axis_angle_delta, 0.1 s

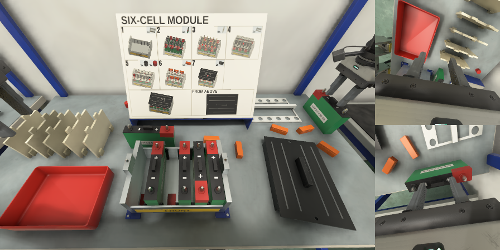R 523 -507 113, 0 0 -100, 100 0 0, 50. L 320 342 217, 0 0 -100, 99 15 0, 50. Base. Head 0 49. Camera 118 0 431, 66 0 -75, 0 -100 0

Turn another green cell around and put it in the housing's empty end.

right position: 0.0 0.0 -0.7; rotation: 0.22 -0.92 0.33 0.1
base: 0.0 0.0 0.0
